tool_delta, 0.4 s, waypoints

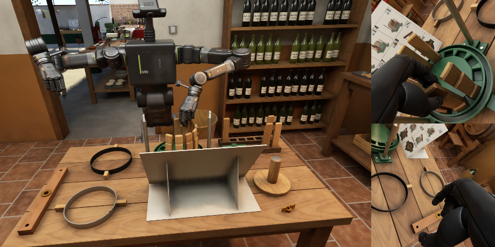R -563 318 941, 0 100 0, 71 0 -70, 35, tips 14 12 124, 15 81 125, 7 44 74, -10 40 66, -22 39 60. L -8 489 971, -1 100 -2, 46 2 89, 9, tips 15 -34 125, 23 -58 125, 7 -58 126, -10 -43 56, -22 -41 51. Base. Camera 664, -1 45 89, 100 2 0

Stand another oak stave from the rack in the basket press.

R500501500500500500499t500500500i500500500m500500500r500499500l500500499 L494506465500500500505t500504500i500495500m500495500r500500501l500500500 B500500500
